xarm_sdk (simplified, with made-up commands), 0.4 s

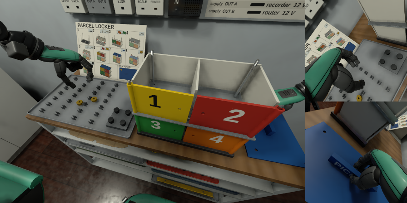R 559 -328 28, 1 0 -100, -16 99 0, 9, tips 15 33 124, 21 57 126, 4 56 125, -13 54 122, -28 53 109. L 417 372 203, 0 0 -100, -87 49 0, 44, tips 15 -17 124, 24 -76 125, 6 -76 125, -10 -40 66, -22 -39 60. Base. Head 15 40. Camera 143 23 477, 64 20 -74, 26 -96 -4
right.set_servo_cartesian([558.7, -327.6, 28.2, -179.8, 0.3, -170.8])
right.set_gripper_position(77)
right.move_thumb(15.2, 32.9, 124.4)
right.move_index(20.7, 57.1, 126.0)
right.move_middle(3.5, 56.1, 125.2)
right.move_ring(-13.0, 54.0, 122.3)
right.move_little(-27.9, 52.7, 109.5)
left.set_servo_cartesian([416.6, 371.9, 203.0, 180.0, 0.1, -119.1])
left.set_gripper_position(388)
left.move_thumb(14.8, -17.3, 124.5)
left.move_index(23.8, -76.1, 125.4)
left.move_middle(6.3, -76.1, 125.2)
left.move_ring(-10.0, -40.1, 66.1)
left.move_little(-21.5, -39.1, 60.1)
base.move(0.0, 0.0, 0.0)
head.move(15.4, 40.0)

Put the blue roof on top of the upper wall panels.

right.set_servo_cartesian([558.8, -327.3, 43.5, -179.8, 0.3, -170.9])
right.set_gripper_position(0)
right.move_thumb(17.1, 54.6, 115.8)
right.move_index(19.9, 44.0, 121.2)
right.move_middle(4.7, 50.1, 123.4)
right.move_ring(-12.6, 50.7, 121.0)
right.move_little(-26.9, 50.7, 108.5)
left.set_servo_cartesian([416.6, 371.9, 203.1, 180.0, 0.1, -119.1])
left.set_gripper_position(389)
left.move_thumb(15.0, -17.8, 124.5)
left.move_index(23.8, -75.7, 125.8)
left.move_middle(6.3, -76.4, 125.7)
left.move_little(-21.2, -39.3, 59.5)
base.move(0.2, -0.1, 0.0)
